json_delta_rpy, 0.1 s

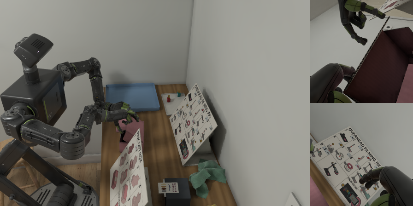R 470 57 193, 53 11 -84, 68 53 50, 86, tips 15 -4 125, 24 97 126, 6 97 125, -10 40 66, -21 39 60. L 441 235 120, 94 5 -34, -31 57 -76, 62, tips 15 -8 124, 24 -86 125, 6 -85 125, -10 -41 66, -21 -39 60. Base. Camera 781 -1108 1142, -13 82 -56, 99 17 3

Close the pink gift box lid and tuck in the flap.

{"right": {"position": {"x": -2.1, "y": 6.3, "z": 3.1}, "rotation": {"roll": -0.3, "pitch": 6.6, "yaw": -2.7}, "grip": 1.00}, "left": {"grip": 0.64, "index": {"index_x": -0.4, "index_y": 1.8, "index_z": -0.1}}}
